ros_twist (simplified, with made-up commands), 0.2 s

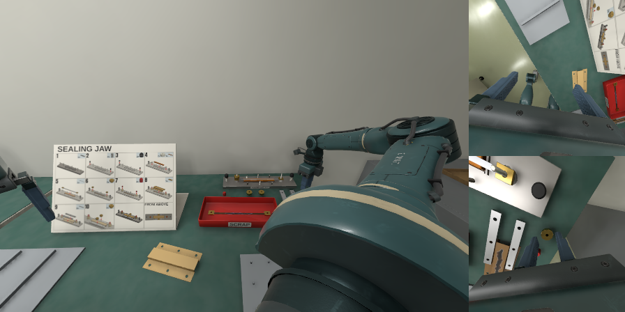R 184 -707 869, -1 0 -100, -22 -97 0, 34. L 479 44 1088, 0 0 -100, 0 -100 0, 110. Base. Head -51 28. Camera 86 -71 1313, 55 -69 -47, -78 -63 0

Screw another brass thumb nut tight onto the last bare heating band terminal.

right_twist: {linear: {x: 0.002, y: -0.007, z: -0.065}, angular: {x: 0.00, y: 0.00, z: 0.00}}
right_gripper: {position: 0.034}
left_twist: {linear: {x: 0.000, y: 0.000, z: 0.000}, angular: {x: 0.00, y: 0.00, z: 0.00}}
left_gripper: {position: 0.110}
cmd_vel: {linear: {x: 0.000, y: 0.000}, angular: {z: 0.00}}
head: {pan: 0.00, tilt: 0.00}
